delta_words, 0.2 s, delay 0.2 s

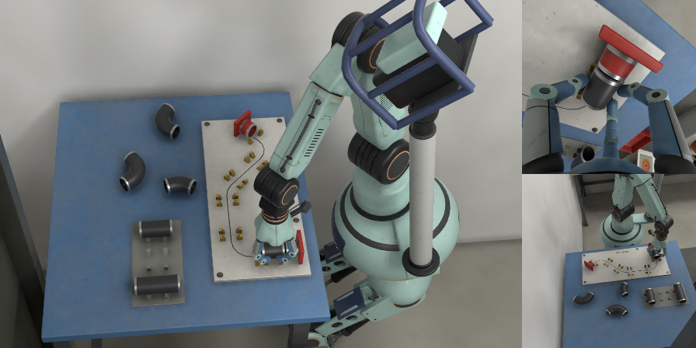R 87 1554 1073, 2 100 0, 10 0 -100, 39, tips 0 -43 147, 14 14 143, -14 14 143. Camera 2453, 3 76 65, 100 -4 0

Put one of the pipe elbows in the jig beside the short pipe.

R right 0 open 68t500481499i536516503m462516503
